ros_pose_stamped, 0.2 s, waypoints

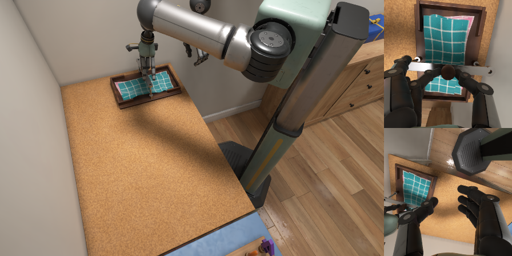R 365 14 270, 1 0 -100, -96 30 -1, 40, tips 0 -29 145, 23 27 147, 0 28 147, -23 28 147. L 616 54 132, 13 15 -98, 77 -64 0, 22, tips 0 21 145, 23 -77 145, 0 -19 146, -23 -87 141. Base. Camera 40 794 903, 21 -55 -81, -89 -44 7
right_pose: {position: {x: 0.3646, y: 0.0144, z: 0.2699}, orientation: {x: -0.593, y: 0.805, z: -0.001, w: 0.003}}
right_gripper: {position: 0.0396}
right_thumb: {thumb_x: 0.0000, thumb_y: -0.0295, thumb_z: 0.1452}
right_index: {index_x: 0.0230, index_y: 0.0275, index_z: 0.1468}
right_middle: {middle_x: 0.0000, middle_y: 0.0278, middle_z: 0.1470}
right_ring: {ring_x: -0.0230, ring_y: 0.0278, ring_z: 0.1468}
left_pose: {position: {x: 0.6160, y: 0.0535, z: 0.1325}, orientation: {x: -0.901, y: -0.423, z: -0.090, w: 0.042}}
left_gripper: {position: 0.0217}
left_thumb: {thumb_x: 0.0000, thumb_y: 0.0207, thumb_z: 0.1447}
left_index: {index_x: 0.0230, index_y: -0.0774, index_z: 0.1448}
left_middle: {middle_x: 0.0000, middle_y: -0.0187, middle_z: 0.1463}
left_ring: {ring_x: -0.0230, ring_y: -0.0871, ring_z: 0.1413}
base: {forward: 0.0000, left: 0.0000, turn_left: 0.000}

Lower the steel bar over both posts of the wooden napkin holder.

right_pose: {position: {x: 0.3637, y: 0.0151, z: 0.2694}, orientation: {x: -0.587, y: 0.809, z: -0.004, w: 0.005}}
right_gripper: {position: 0.0397}
right_thumb: {thumb_x: 0.0000, thumb_y: -0.0296, thumb_z: 0.1451}
right_index: {index_x: 0.0230, index_y: 0.0276, index_z: 0.1467}
right_middle: {middle_x: 0.0000, middle_y: 0.0280, middle_z: 0.1469}
right_ring: {ring_x: -0.0230, ring_y: 0.0279, ring_z: 0.1467}
left_pose: {position: {x: 0.6151, y: 0.0553, z: 0.1205}, orientation: {x: -0.903, y: -0.418, z: -0.092, w: 0.041}}
left_gripper: {position: 0.0073}
left_thumb: {thumb_x: 0.0000, thumb_y: 0.0082, thumb_z: 0.1401}
left_index: {index_x: 0.0230, index_y: -0.0775, index_z: 0.1447}
left_middle: {middle_x: 0.0000, middle_y: 0.0001, middle_z: 0.1385}
left_ring: {ring_x: -0.0230, ring_y: -0.0887, ring_z: 0.1406}
base: {forward: -0.0001, left: -0.0001, turn_left: 0.000}
